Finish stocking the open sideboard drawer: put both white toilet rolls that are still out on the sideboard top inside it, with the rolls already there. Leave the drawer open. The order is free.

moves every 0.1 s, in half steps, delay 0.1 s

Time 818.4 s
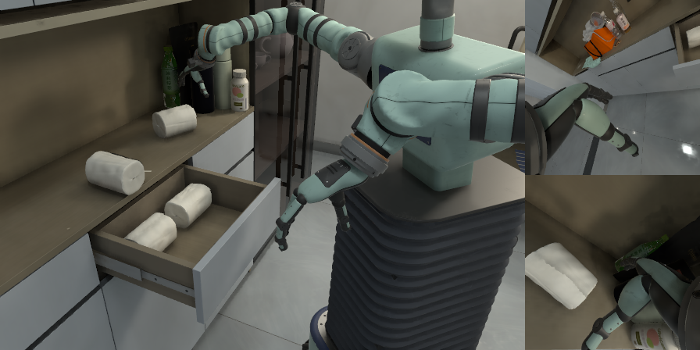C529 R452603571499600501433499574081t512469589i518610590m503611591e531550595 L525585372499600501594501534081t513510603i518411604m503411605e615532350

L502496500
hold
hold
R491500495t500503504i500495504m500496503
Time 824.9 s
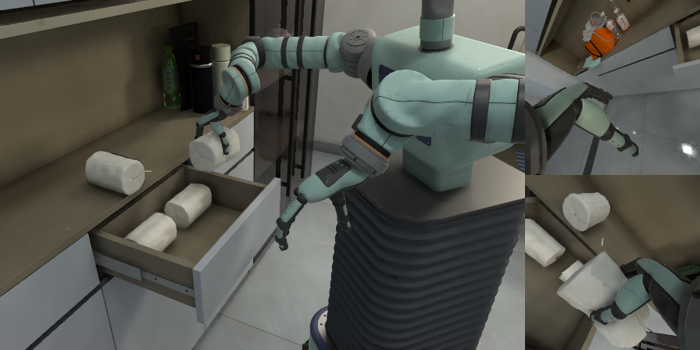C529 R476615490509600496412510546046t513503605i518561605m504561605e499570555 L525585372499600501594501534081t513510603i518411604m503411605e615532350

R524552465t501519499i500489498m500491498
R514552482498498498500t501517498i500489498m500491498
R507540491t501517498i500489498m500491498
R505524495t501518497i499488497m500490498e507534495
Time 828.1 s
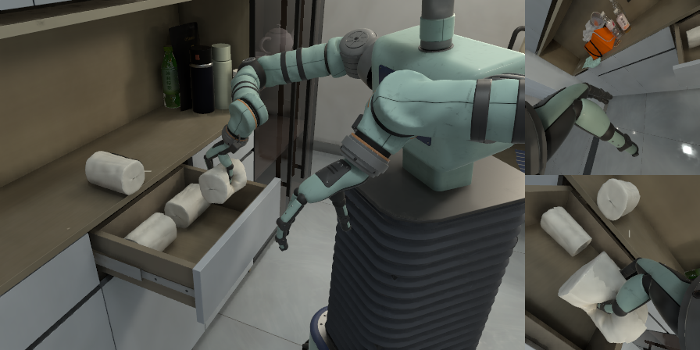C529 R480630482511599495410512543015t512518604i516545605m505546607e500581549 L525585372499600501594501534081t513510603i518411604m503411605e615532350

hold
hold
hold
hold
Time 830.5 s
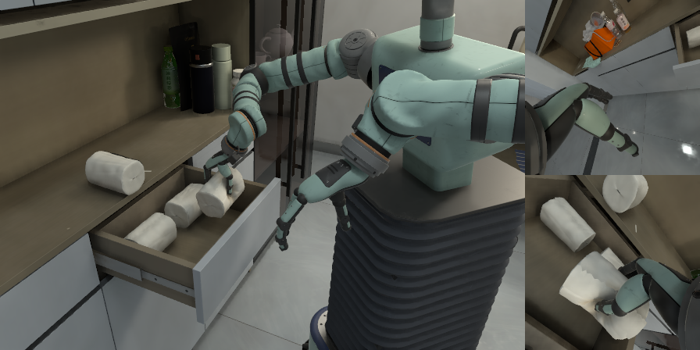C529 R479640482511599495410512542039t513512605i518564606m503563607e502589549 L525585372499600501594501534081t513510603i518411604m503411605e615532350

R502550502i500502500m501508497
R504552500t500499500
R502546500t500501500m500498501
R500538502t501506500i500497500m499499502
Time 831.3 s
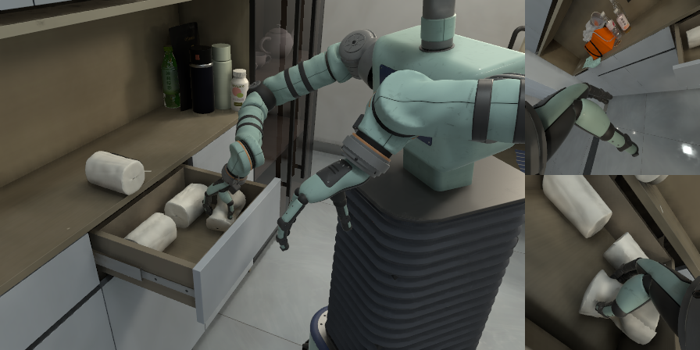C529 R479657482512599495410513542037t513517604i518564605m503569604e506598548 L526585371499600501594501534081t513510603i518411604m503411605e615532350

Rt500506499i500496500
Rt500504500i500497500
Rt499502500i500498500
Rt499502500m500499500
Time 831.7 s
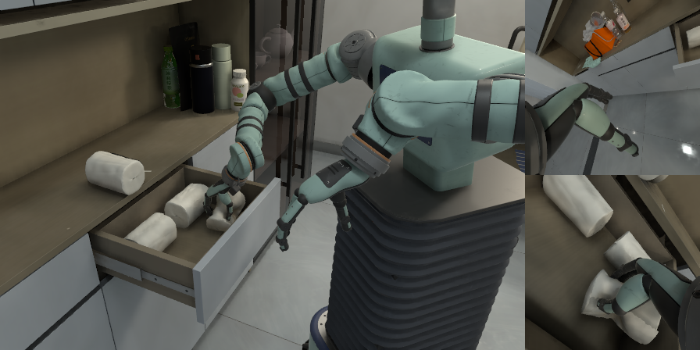C529 R479657482512599495410513542035t513518604i518564605m503568605e506598548 L525585371499600501594501534081t513510603i518411604m503411605e615532350

Rt499502500i500499500
Rm500500501
Rt500503500
R502502504t500503500i500500501
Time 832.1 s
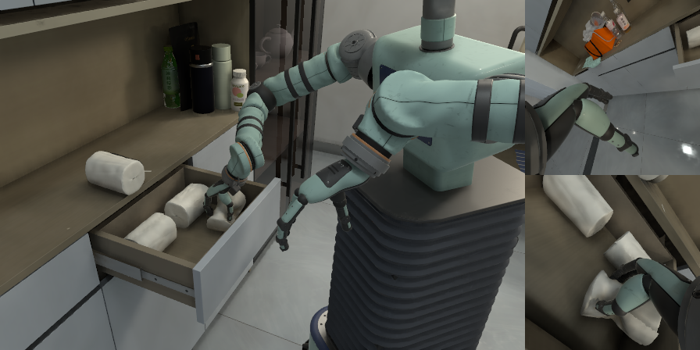C529 R479657482512599495410513542039t513514605i518564605m503568605e506598548 L525585371499600501594501534081t513510603i518411604m503411605e615532350

R502490504t499495501i500507502m500506501
R502476504t499483500i500518500m500516500
R504462501t499477498i500522498m500521499
R504450501t499478497i500518498
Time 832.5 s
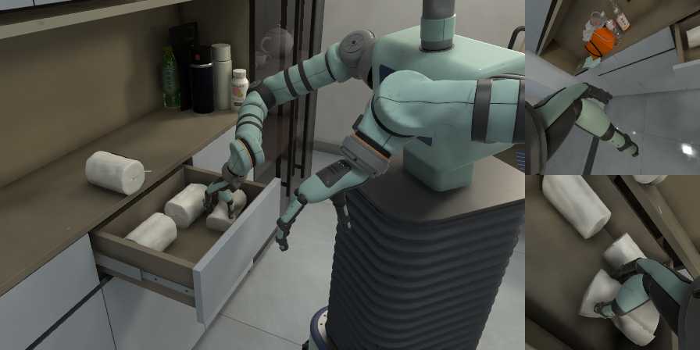C529 R479654482512599495410513542060t513504605i518576606m503578606e505595548 L525585372499600501594501534081t513510603i518411604m503411605e615532350

R500446504i500510498m500509499
R500448504t500495499
R500448502
R500448500
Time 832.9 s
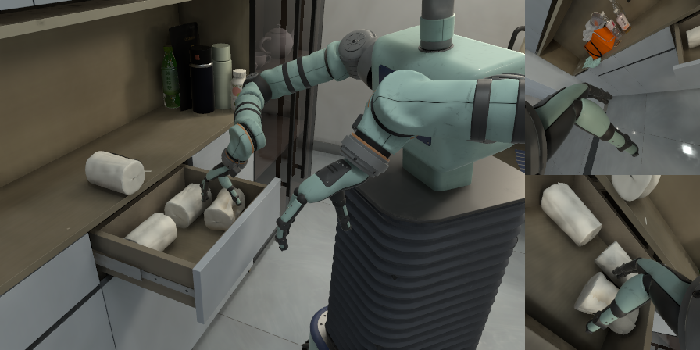C529 R479643482512599495410513542081t512487602i518589604m503590605e503589550 L525585372499600501594501534081t513510603i518411604m503411605e616532350

R502448500500500500500
R504448500
R504452500t500501500
R502460502
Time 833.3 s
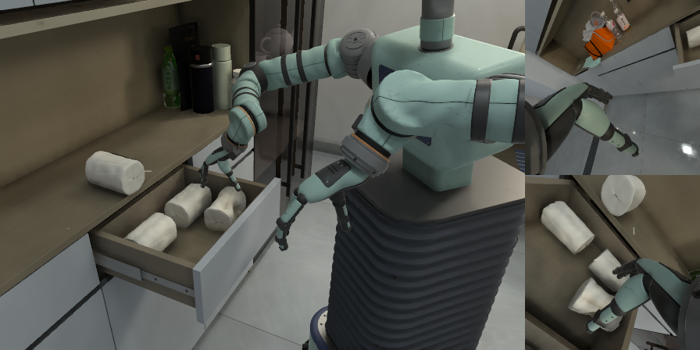C529 R480632482511599495410513542081t513488603i518589604m503591605e500581549 L525585372499600501594501534081t513510603i518411604m503411605e615532350

R502470504500500500500
R502480502
R500488502
hold
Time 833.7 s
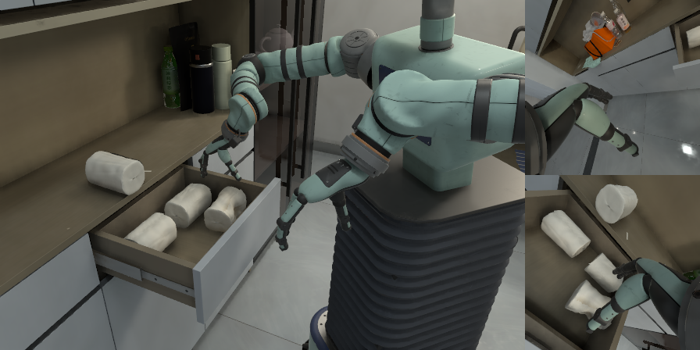C529 R480626482511599495410513542081t513489603i518589604m503591605e499578550 L525585372499600501594501534081t513510603i518411604m503411605e615532350

hold
R502496502500498500500i501500500m500499500
R498488498500492502500t500496498i500505497m500504497
R493480495500484504500t500490495i500513493m500510494
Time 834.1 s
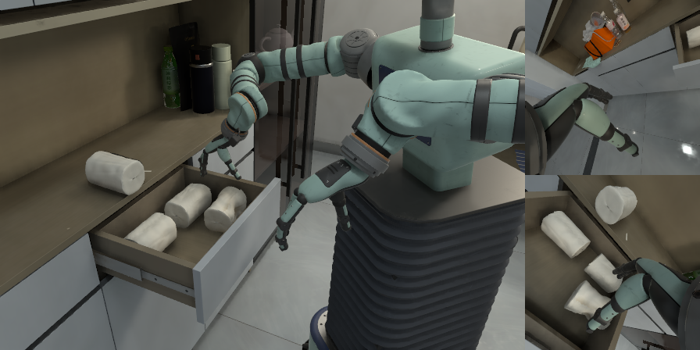C529 R480626482511599495409512541081t513489603i518589604m503590605e499578550 L525585372499600501594501534081t513510603i518411604m503411605e615532350

R491468491500476504500t502486492i500515492m500514492e502508502
R488460487501470506500t500488493i500513491m500512493
R486462486501466506500t502493495i500509493
R484464486501466506500t500497497
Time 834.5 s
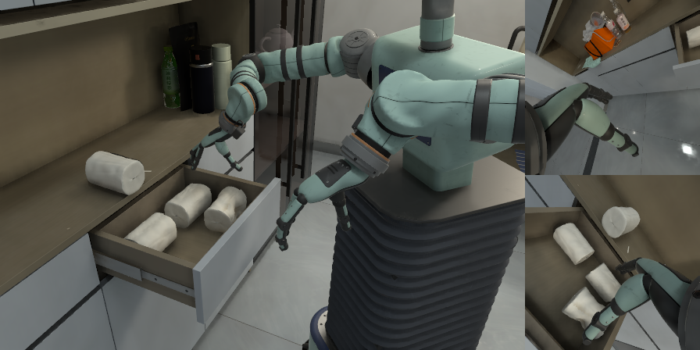C529 R477619479508600498403509522081t513475596i518602598m503604597e499578551 L525585372499600501594501534081t513510603i518411604m503411605e616532350

R480466486501468508500t499499499
R480470486501468508500t499499499
R480474488499468506500
R480476488499466506500
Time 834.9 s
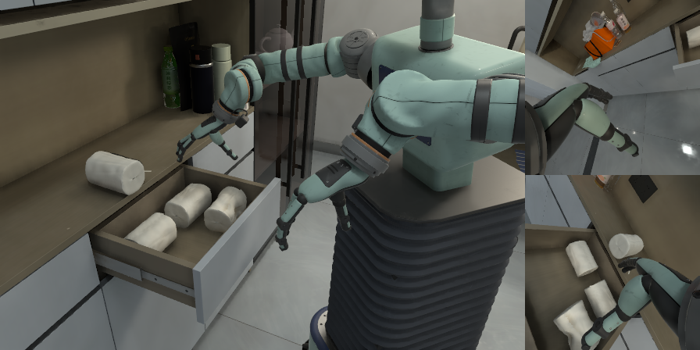C529 R472612476504600500400504496081t513473594i518605594m503606595e500579551 L525585372499600501594501534081t513510603i518411604m503411605e615532350

R480478488499466506500
R481482490497468506500
R481486490497468506500
R481486490497468506500
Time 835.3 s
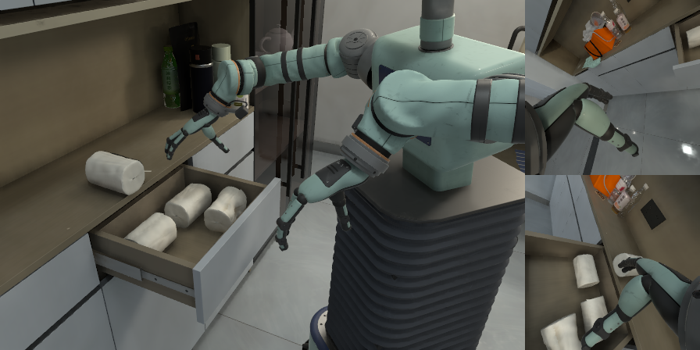C529 R467608473500600500404499471081t513473593i518606594m503606595e501581553 L525585372499600501594501534081t513510603i518411604m503411605e616532350

R481486492495468507500
R481488492495466507500
R479490491497466506500
R478490489497468506500
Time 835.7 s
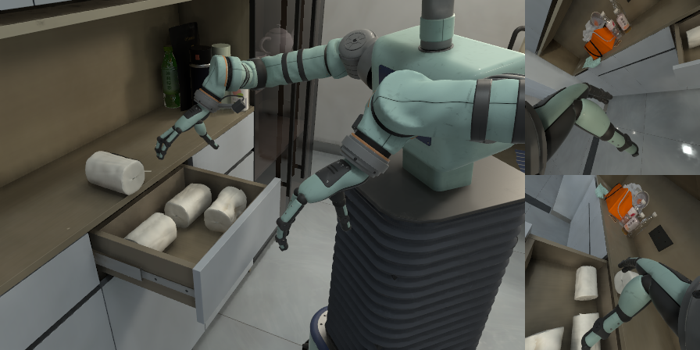C529 R462606471495600496415494447081t513473593i518606594m503606595e502583555 L525585372499600501594501534081t513510603i518411604m503411605e616532350

R476490489495468507500
R476490489495468507500
R477492491495468505500
R479494491495468505500
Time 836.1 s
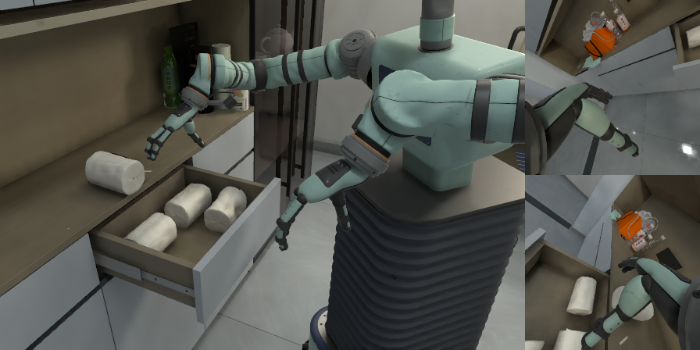C529 R456604467493599491433488426081t513473593i518606594m503606595e502584554 L525585372499600501594501534081t513510603i518411604m503411605e616532350

R479494493493472505500
R481496492495476505500
R487498496497482504500
R494498497496488502500
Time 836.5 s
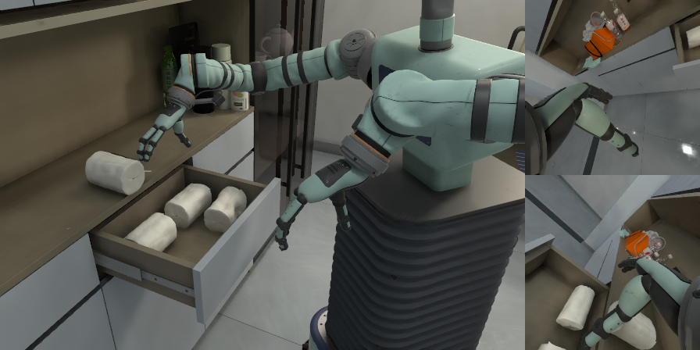C529 R452604465492599486448484416081t513473593i518606594m503606595e502585552 L525585372499600501594501534081t513510603i518411604m503411605e616532350

hold
hold
hold
R502496502 L502498502
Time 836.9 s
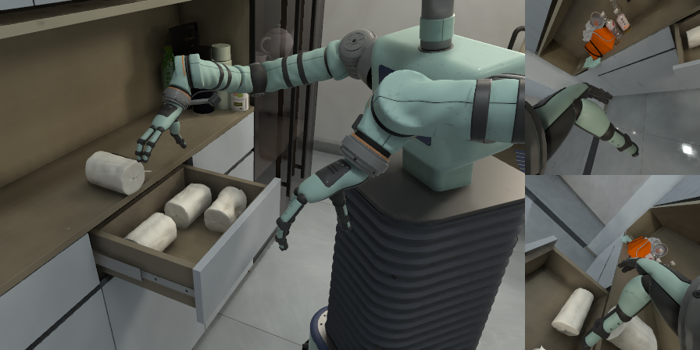C529 R451604465492598485451483415081t513473593i518606594m503606595e502585552 L525585372499600501594501534081t513510603i518411604m503411605e616532350

Re497508494 L502502504
L502508504500500498500e492516497
R500496502e492510497 L502514502e491528495
R500492502e488510497 L500518500e493534493
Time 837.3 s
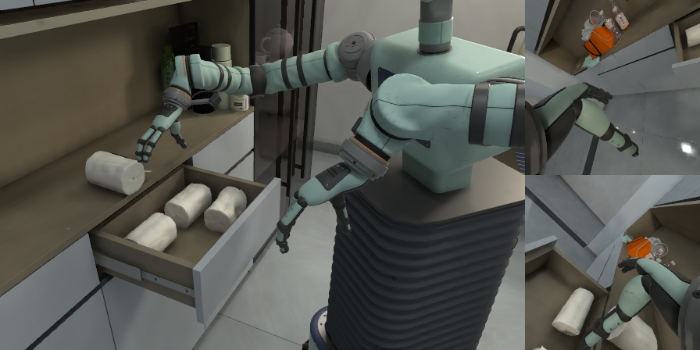C529 R451604465492598485451483415081t513473593i518606594m503606595e501587552 L525587372500600501594500534081t513510603i518411604m503411605e615535349

Re486514498 L500524500e493540493
Re482518498 L500528502e493546493
Re480518498 L502530502e493548493
Re477520497 L502532502e493552493
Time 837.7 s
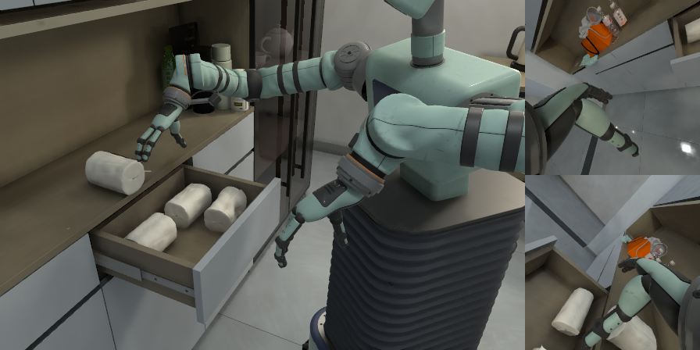C529 R451604465492599485451483415081t513473593i518606594m503606595e497591552 L525594372500600501594500534081t513510603i518411604m503411605e614545348

R502492502e477520497 L502534500e493554493
Re477522497 L502538500e491552493
Re477520495 L502538502e491550495
Re477520495 L500538502e491550495
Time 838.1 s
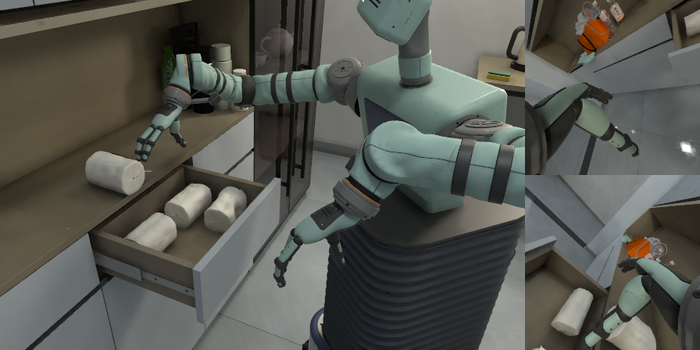C529 R451604465492598485451483415081t513473593i518606594m503606595e493595552 L525604372500600501594500534081t513510603i518411604m503411605e614557346

Re477522495 L502540502e491550495
Re477522493 L502538502e491550495
R502496502e477522493 L502536502e494548497
Re477522491 L502532502e494548497
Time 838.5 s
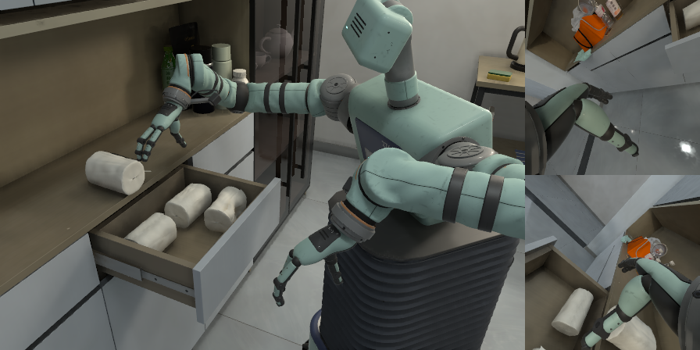C529 R451604465492598485451483415081t513473593i518606594m503606595e488600552 L525613372500600501594500534081t513510603i518411604m503411605e614567346

Re477524491 L502530502e494546499
R502498502e476524489 L502526500e496542500
Re478522489 L504522501e496538502
Re483518490 L504518501e496528502
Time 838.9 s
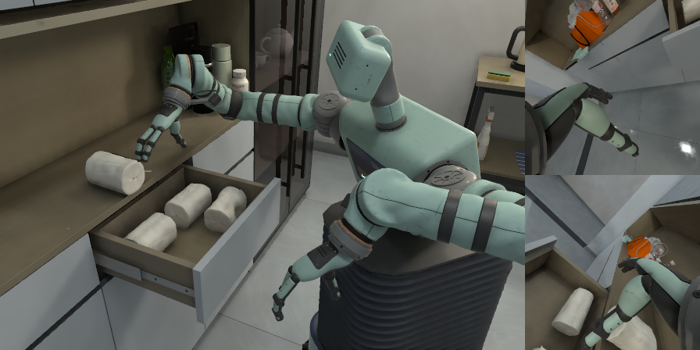C529 R451604465492599485451483415081t513473593i518606594m503606595e483605550 L525620372500600501594500534081t513510603i518411604m503411605e614576346

R502498502e487514492 L504512501e496516502
L504506501
R502500502e493508493 L502504502e496502502
L502500502
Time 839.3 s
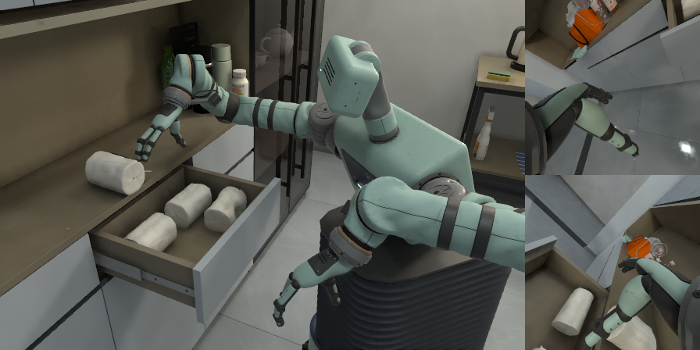C529 R451604465491598485451483415081t513473593i518606594m503606595e481606550 L526622372499600501594500534081t513510603i518411604m503411605e615578348

L502500502500500500500
hold
hold
hold
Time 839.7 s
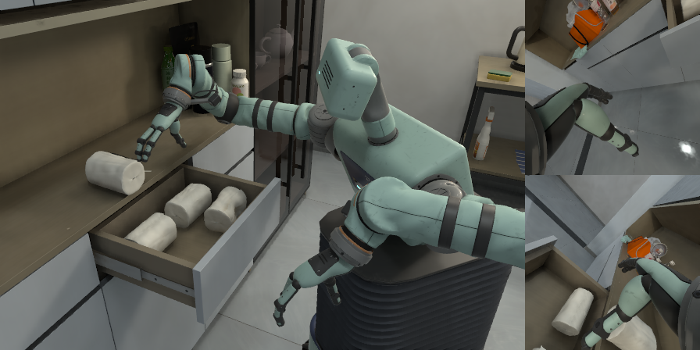C529 R451604465492598485451483415081t513473593i518606594m503606595e481606550 L526622372499600501594500534081t513510603i518411604m503411605e616578348

R484504504504498500500 L500498500
R467510508506496497500
R453514512506496497500
R441518515506496497500
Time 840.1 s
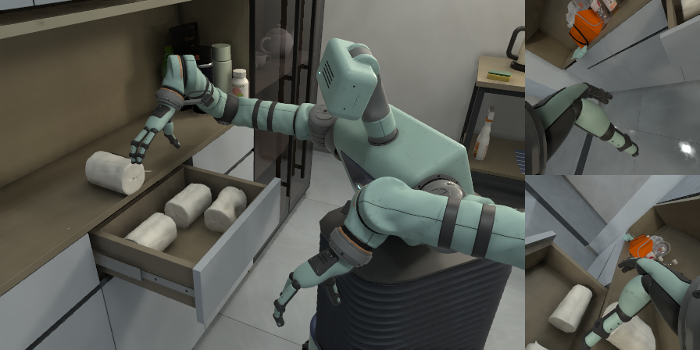C529 R444606466494599488453486413081t513473593i518606594m503606595e480607548 L525622372499600501594500534081t513510603i518411604m503411605e615578348

R437522516506496497500
R438526518506496497500
R440530519504498500500
R442532523
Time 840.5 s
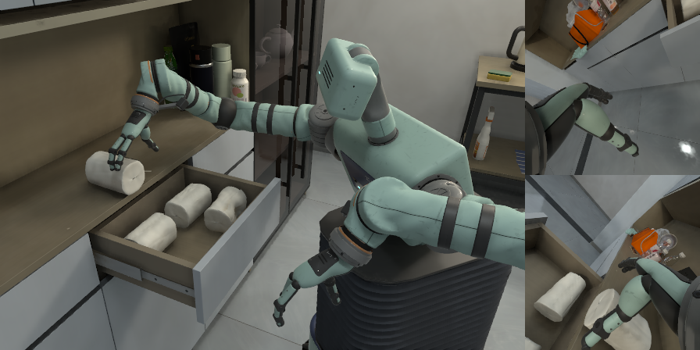C529 R430612470497600491455491411081t513473593i518606594m503606595e479609543 L525622372499600501594500534081t513510603i518411604m503411605e616578348

R447536525
R450538522
R462536517
R475532513
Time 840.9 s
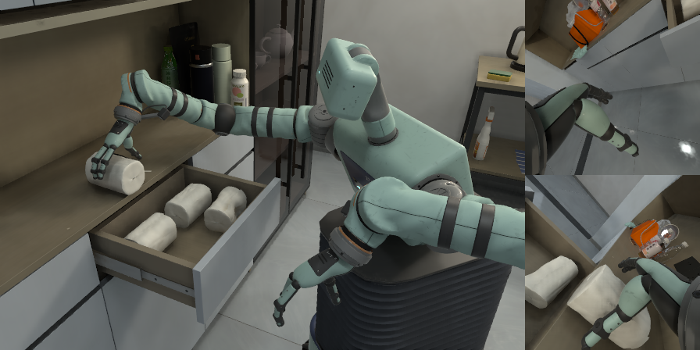C529 R419621475497600491455491411081t513473593i518606594m503606595e479613541 L525622372499600501594500534081t513510603i518411604m503411605e616578348

R485524510
R491516505
R496508502
hold
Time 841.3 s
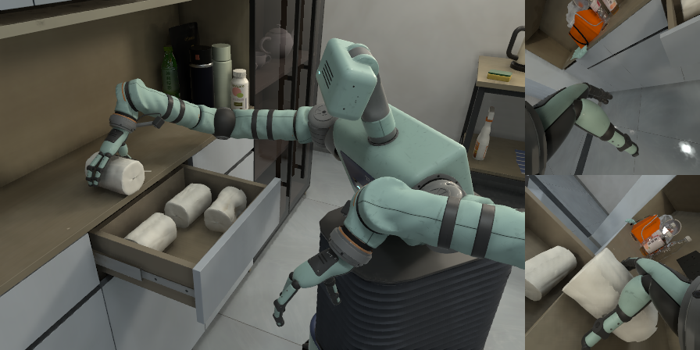C529 R416625476496600492455491411081t513473593i518606594m503606595e479615541 L525622372499600501594500534081t513510603i518411604m503411605e616578348

hold
Rt499500500
R502498502t499503502i500495503m500496502
Rt500508505i500490507m500490506
Rt500512507i500487508m500487508
Rt500510506i500487507m500488507
